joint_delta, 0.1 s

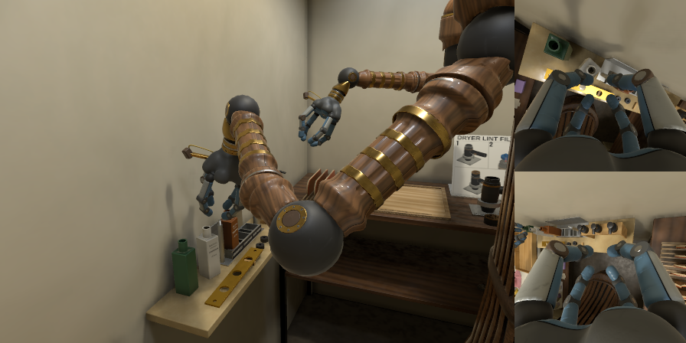R joints 94 79 -92 128 -93 57 -11, 589 -373 300, 46 42 -79, -58 -53 -62, 42, tips 0 -31 178, 31 0 179, 0 31 179, -31 0 179. L joints 52 53 -80 118 -135 98 34, 683 177 202, 35 -8 -93, 88 -29 36, 43, tips 0 31 178, 31 0 179, 0 -31 179, -31 0 179. Torso joints 454. Base. Camera 201 961 552, 40 -88 -27, -91 -41 -4

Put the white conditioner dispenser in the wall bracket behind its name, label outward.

R500500500500500500500501t500501500i500500500m500501500r500500500 L520453533501484506610500t500500500i500500500m500500499r500500500 B500500500
